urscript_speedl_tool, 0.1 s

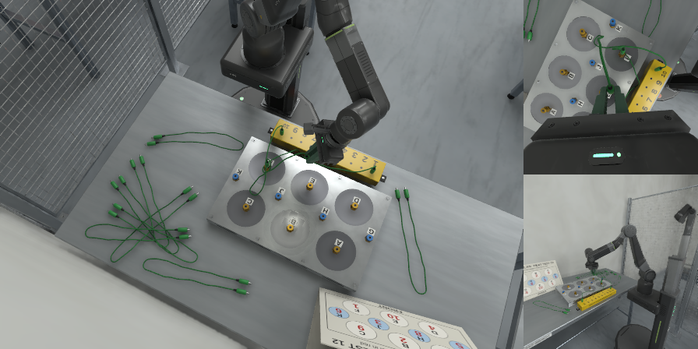R 135 986 457, -39 92 -1, -11 -4 99, 12. Base. Camera 1195, 0 93 38, 100 0 0

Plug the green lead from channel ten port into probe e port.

speedl(in_tool([-0.156, -0.083, 0.151, 0.07, 0.84, 0.17]), a=5)
rq_move(254)
set_base([0.000, 0.000, 0.00])
